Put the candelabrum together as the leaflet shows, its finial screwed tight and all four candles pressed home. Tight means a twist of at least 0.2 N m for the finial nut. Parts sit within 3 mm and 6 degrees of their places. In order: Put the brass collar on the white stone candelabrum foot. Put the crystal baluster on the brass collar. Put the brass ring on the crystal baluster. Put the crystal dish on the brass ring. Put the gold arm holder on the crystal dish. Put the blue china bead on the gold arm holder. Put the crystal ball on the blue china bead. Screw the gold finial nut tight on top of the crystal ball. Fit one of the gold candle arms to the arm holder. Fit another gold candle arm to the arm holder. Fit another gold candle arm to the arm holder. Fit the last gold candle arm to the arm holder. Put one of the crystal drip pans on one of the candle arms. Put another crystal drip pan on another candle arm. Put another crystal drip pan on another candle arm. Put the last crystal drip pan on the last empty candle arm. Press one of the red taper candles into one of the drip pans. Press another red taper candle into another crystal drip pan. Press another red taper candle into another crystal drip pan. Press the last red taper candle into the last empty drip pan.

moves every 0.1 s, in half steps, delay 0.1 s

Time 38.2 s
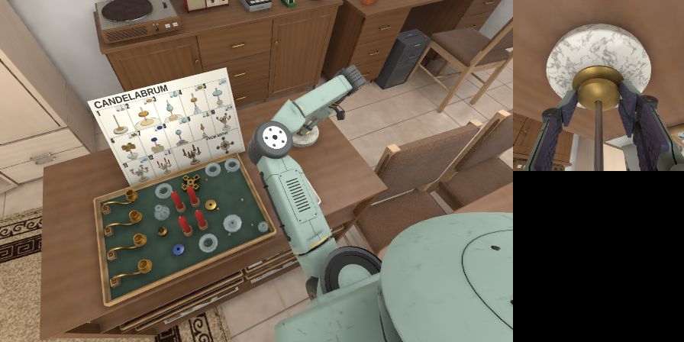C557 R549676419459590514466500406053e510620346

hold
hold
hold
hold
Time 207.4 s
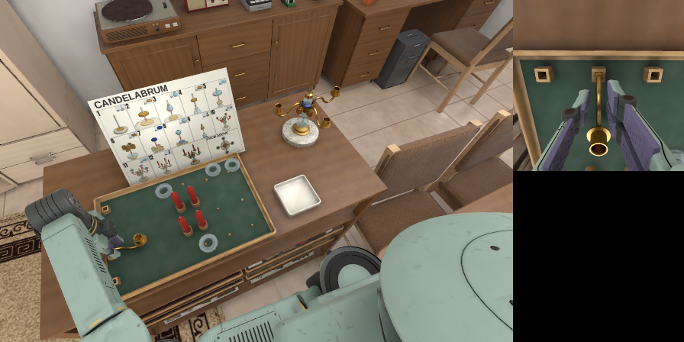C557 R405678299500600500460500591022e467625235

hold
hold
R500498500500500500485
hold
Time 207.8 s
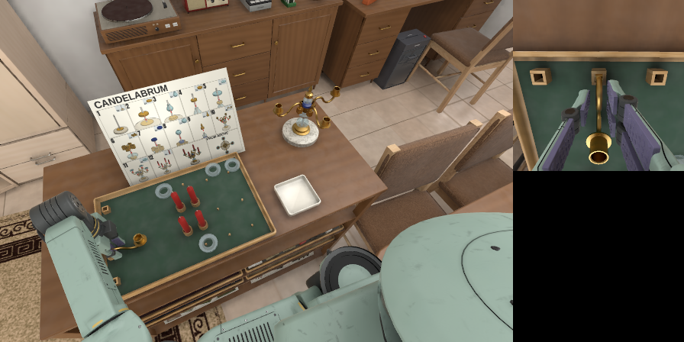C557 R405679299500600500460500591021e467625234

hold
hold
hold
hold
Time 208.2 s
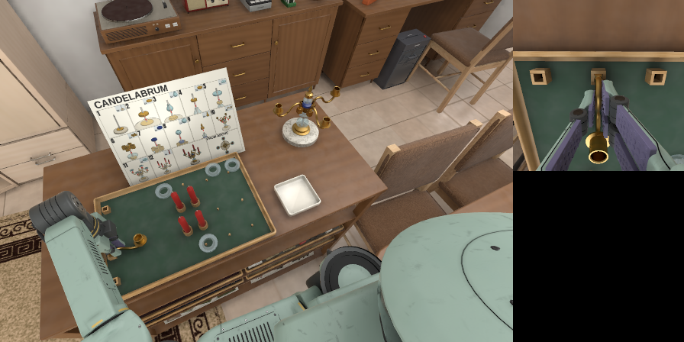C557 R405679300500600500460500592007e467625234

R500498500
R500480500500500500497
R500460500
R500444500
R500444500
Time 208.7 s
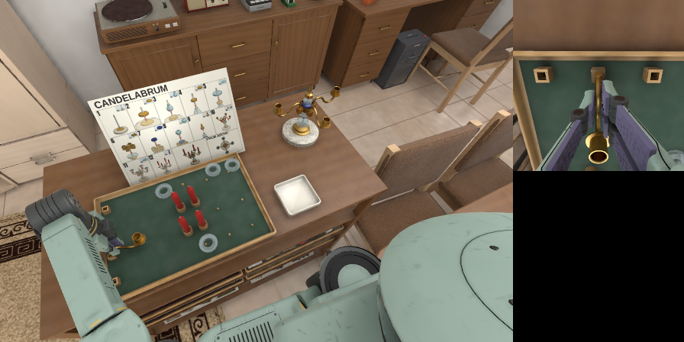C557 R405674300500600500460500592007e468622235

R502462500
hold
hold
hold
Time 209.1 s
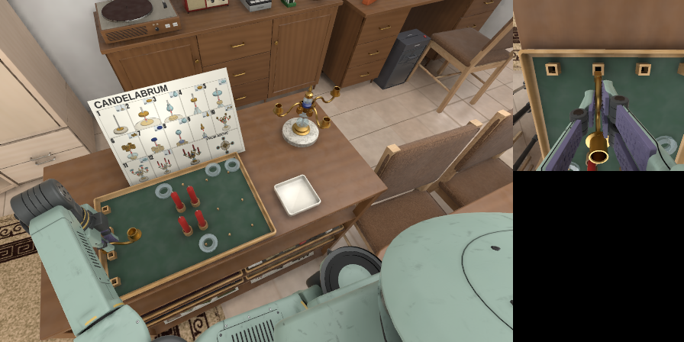C557 R405667300500600500460500592007e468619236

R508480510500508500500
R520462523500518500500
R536454541500530500500
R548460552500536498500
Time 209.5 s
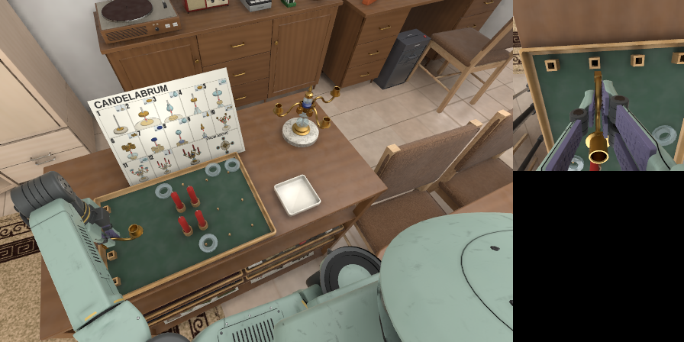C557 R408662304500600500470500596007e468617238

R551468556500538498500
R551474556500540498500
R548480554500538498500
R546480553500540500500
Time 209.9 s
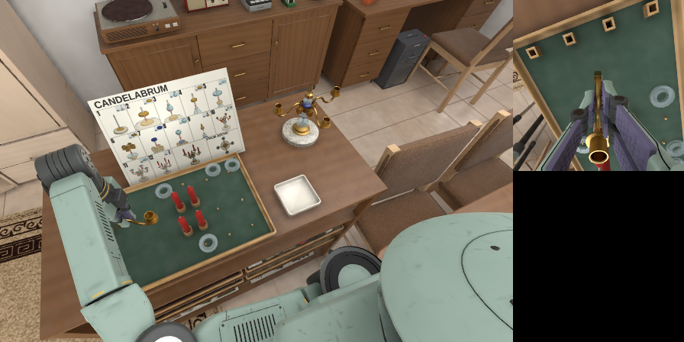C557 R419656316500600500498500600007e468614242

R543484548500538500500
R543484546500538498500
R541486544500538498500
R540488544500540498500e490508526
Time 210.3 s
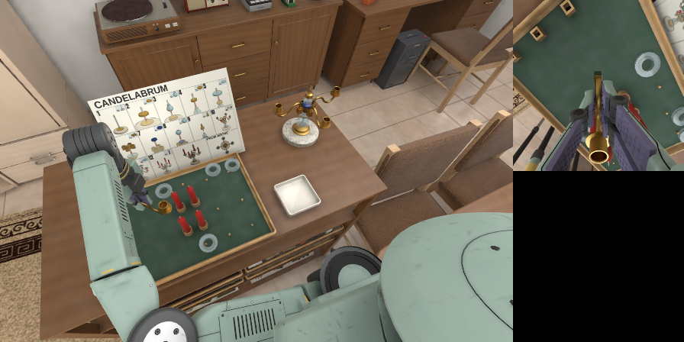C557 R428653325501600500526500597007e467613247

R540488544502540498500e490508525
R538488541500538498500
R536488541500538500500
R538488541500540500500
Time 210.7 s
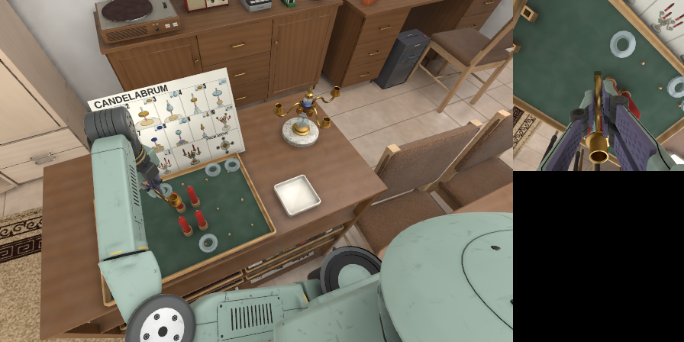C557 R435650334501600500552500585007e465614253

R535490538500538498500
R536488539500540498500
R535488538500538498500
R535488538500538500500
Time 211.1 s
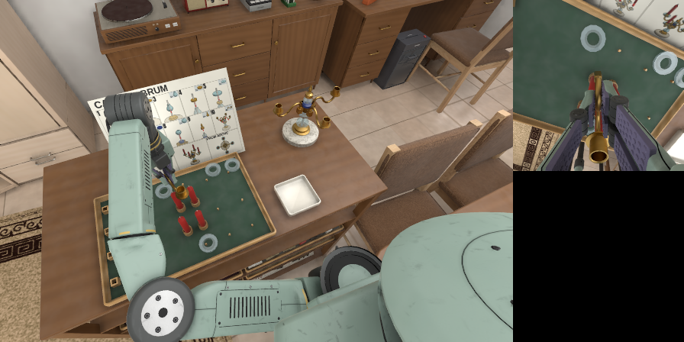C557 R443648342502600500573499568007e464614259

R533490538500540500500
R533490536500540500500
R531490534500538498500
R533488536500538498500
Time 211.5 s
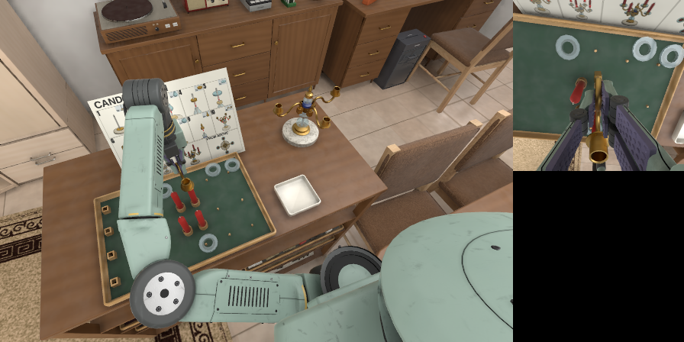C557 R449646350501600499590499545007e464613266

R533488536500538500500
R533490536500538500500
R531490536498540500500
R531490536498540500500
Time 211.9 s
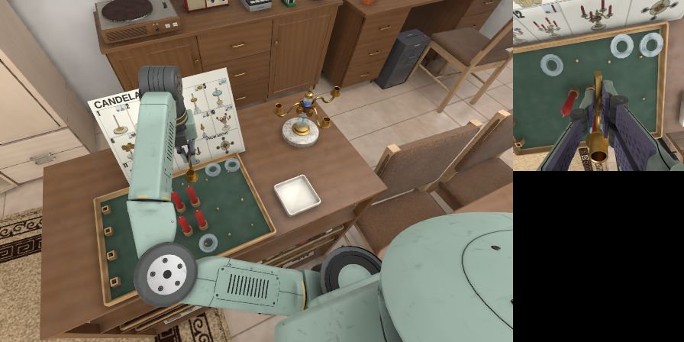C557 R456644357502600499598499518007e464613274

R531490534500538500500
R533490534500540500500
R531490534500538500500
R531490536500538500500
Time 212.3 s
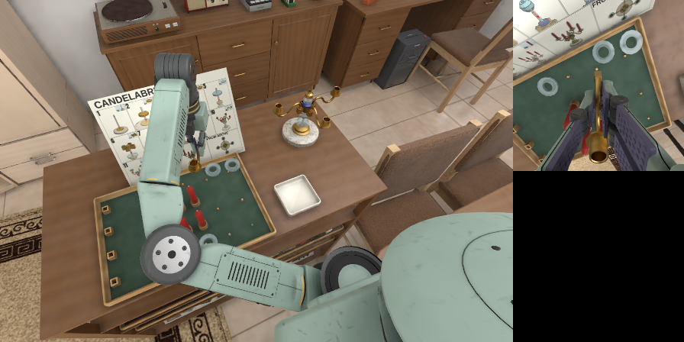C557 R463642365501600498599499490007e465613281

R529488535500538500500
R530488533500540500500
R531490534500540500500
R531490534500540500500
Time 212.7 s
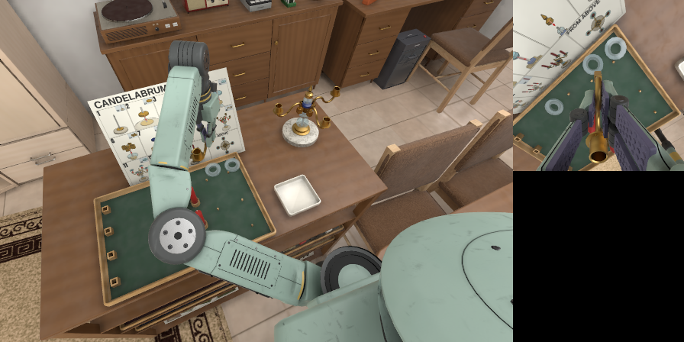C557 R469640372500600498593499462007e467613289

R531490534498538500500
R531490534500538500500
R531490534500538500500
R531490534500540502500e519488535
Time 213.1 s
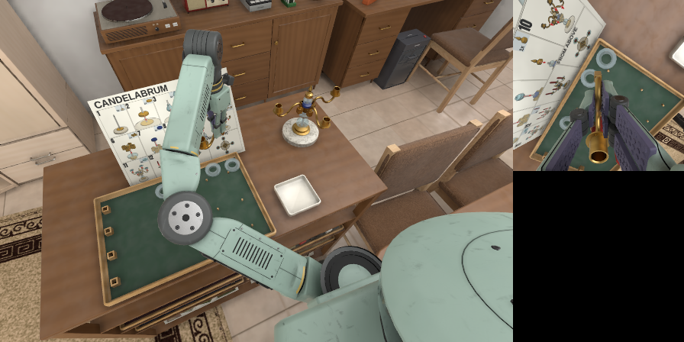C557 R475638379500600497579498438007e469612297

R531490536500540502500e526474532
R531490536500538500500
R530490533500538500500
R531490536500538500500
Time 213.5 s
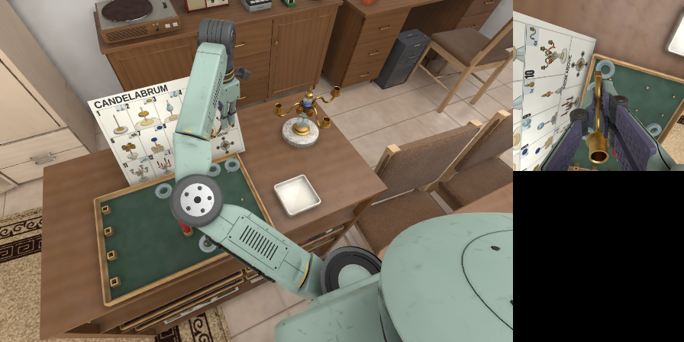C557 R481636386499600497558498419007e474609305

R533490536500538500500
R533488536500538502500
R531490536500540502500
R531490536500540500500
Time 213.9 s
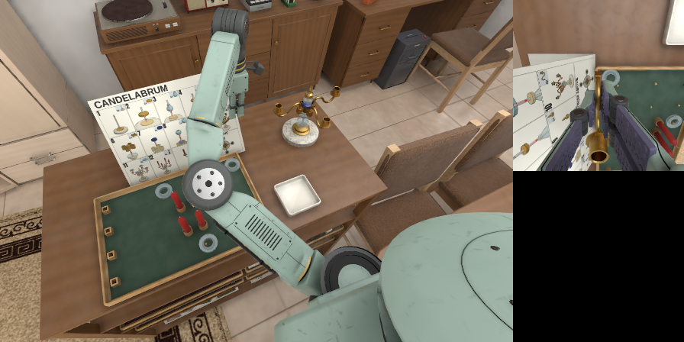C557 R488634394497600497533498406007e479609313

R533490536500538500500
R533488536500538502500
R535488536500538502500
R535488536500540500500
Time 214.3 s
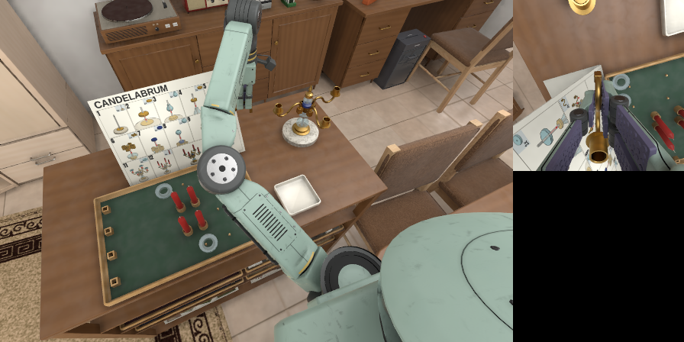C557 R495632401497600497506497400007e486608321

R535490536502538500500
R536490539502538502500
R538488539502538502500
R541488538500540502500
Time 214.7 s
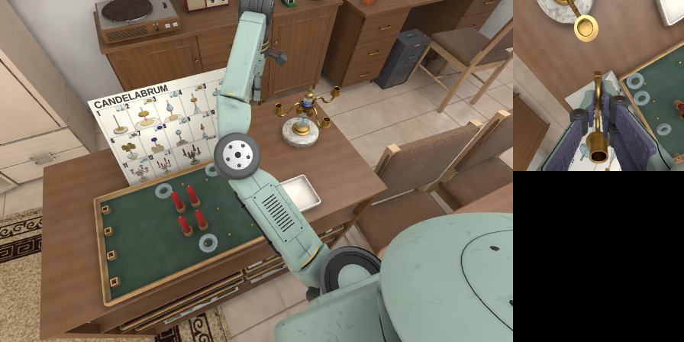C557 R502630409496600499478498402007e494607329

R541490538500538500500
R543490538500538500500
R545490539502538502500
R549490537502540502500
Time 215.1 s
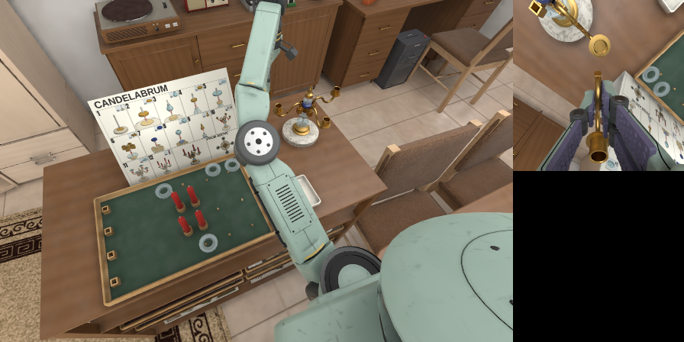C557 R511628417495600499452497412007e505607337

R553490538502540500500
R555490537502540500500
R560492534502538502500
R565492529502538502500
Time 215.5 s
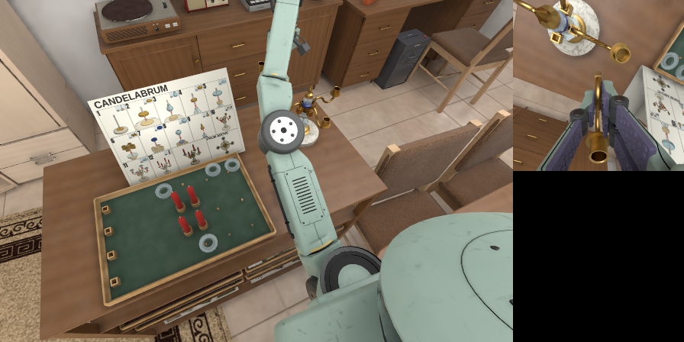C557 R522626425495600501429497429007e519606344

R574498525500538502500
R577504521500538500500
R574518516502536500500
R562534514502530500500
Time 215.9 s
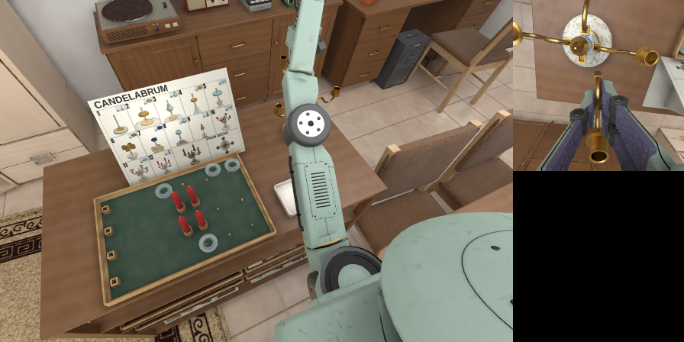C557 R538628429495600503413497451007e531607347

R537550508502520500500
R516560503500510500500
R500550500
R498536500e470510495
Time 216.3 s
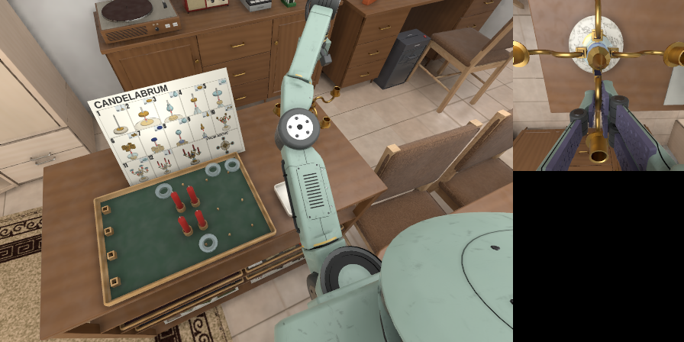C557 R543638431495600503408497460007e524612348

R498524500
R500518500
R500518500
R500516500
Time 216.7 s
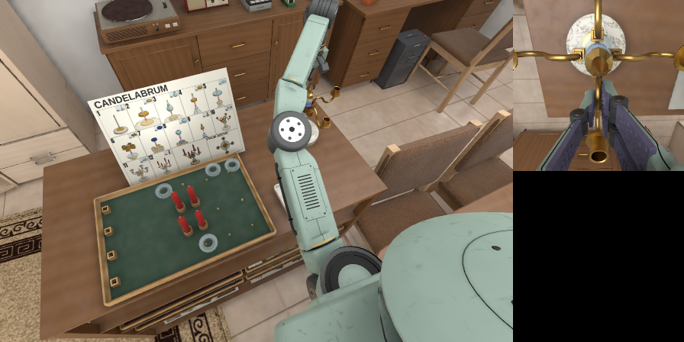C557 R543643431495600503409497460007e520613348

hold
R500502500
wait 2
R500508500
R500516498
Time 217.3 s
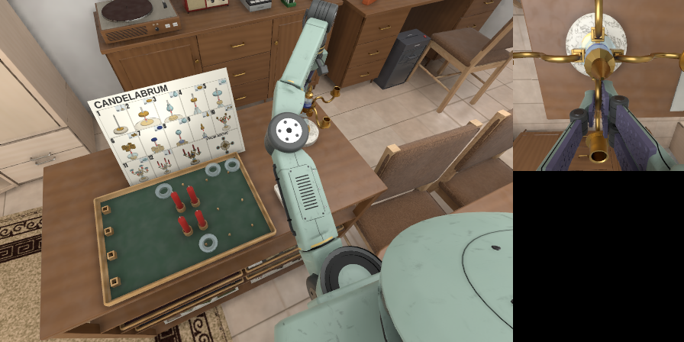C557 R543644431495600503408497460007e519614348

R500520498
R500514500500502500500
R500508500
R500506500500500502517
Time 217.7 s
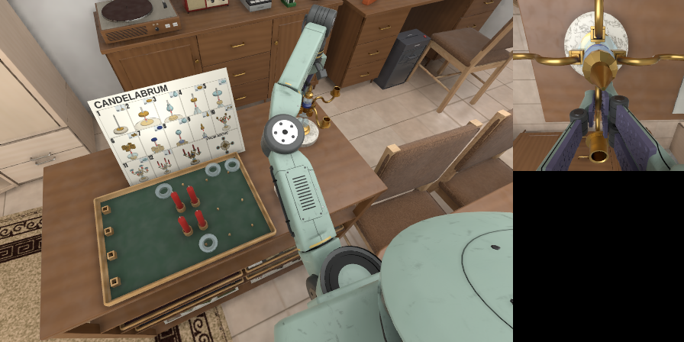C557 R543648430495600503408497460007e518615348

hold
hold
hold
hold
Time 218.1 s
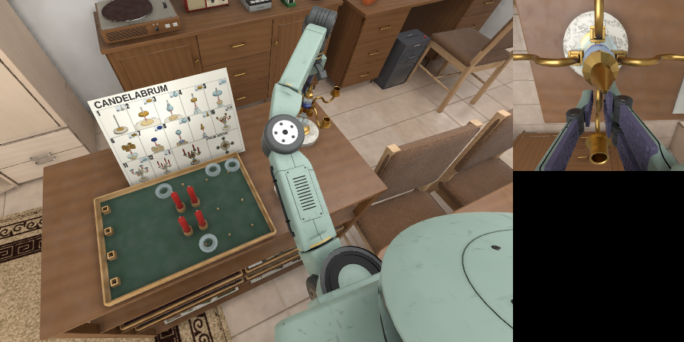C557 R543649430494600503408496460021e518615348

hold
hold
hold
R500474500
R500448498
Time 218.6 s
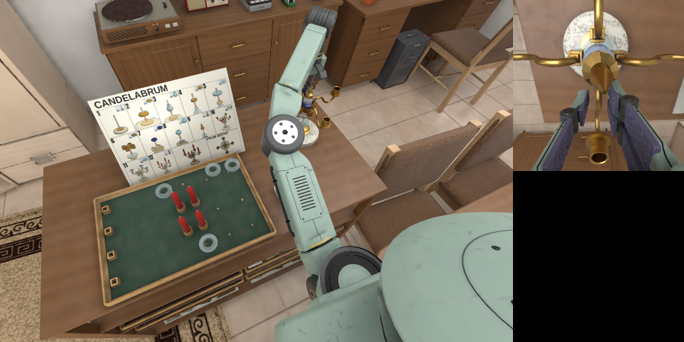C557 R543647431494600503408496460024e518615348

R493430492
R481432484500500500503
R457446464
R436466445498500500505
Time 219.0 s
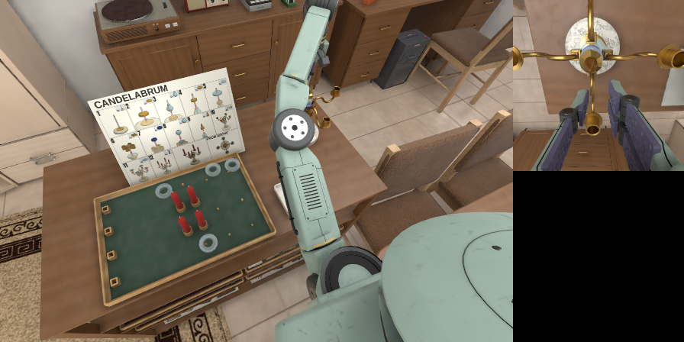C557 R539634427495600503408496460027e519608345

R419484429
R419496423498498498503
R420506417
R425510412498498498504
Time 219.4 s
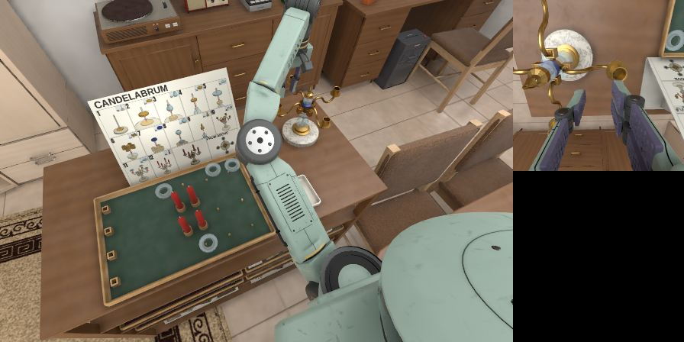C557 R523632411495600503409497460033e497607332

R430514407
R437516404497498497505
R442518403
R444522402497498497505
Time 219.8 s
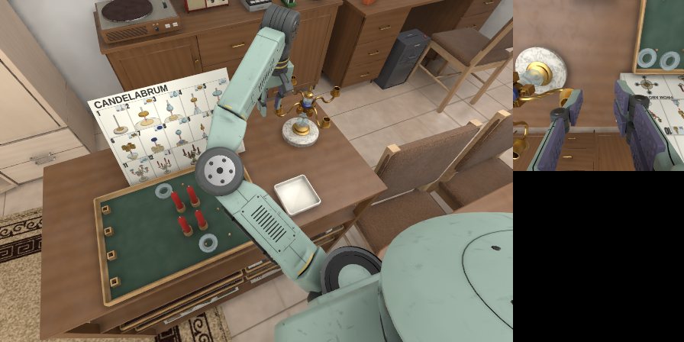C557 R510635392496600503409498459041e479609314

R446522402e442508401
R446522400497498497505e450498391
R449522399e456504392
R451522397497500497505
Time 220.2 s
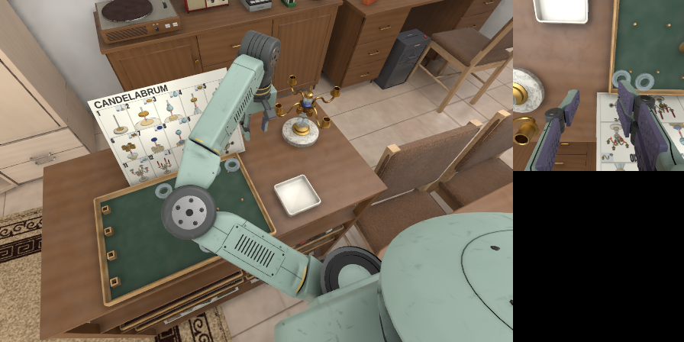C557 R499639371497600502409498458049e468611292

R451522399e471512389
R449524399498498500505e484500380
R449522399498498500500e489508385
R451522399497498497504e492520390
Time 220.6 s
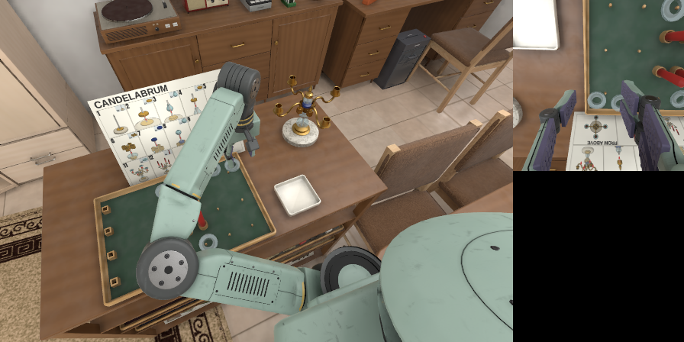C557 R489644351498600502410499457058e464613269

R448522400e506508382
R450522401498498498503e513508384
R451522399e516520389
R449526399498498500503e529514388
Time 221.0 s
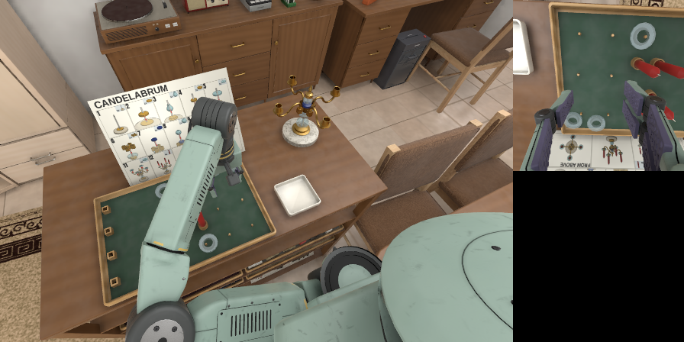C557 R479648330499600502410500456064e466616245

R450530403e535514395
R455534408e533526405
R462542422498500498500e537518418
R468552440e535510434
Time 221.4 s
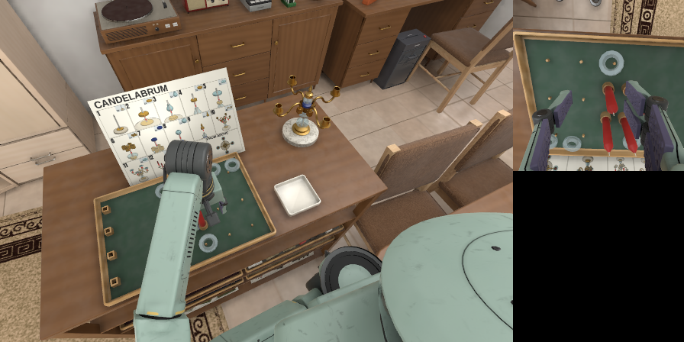C557 R470656311500600501410500456067e474621224

R483566467
R494576489498500502504
R500570500
R500550500
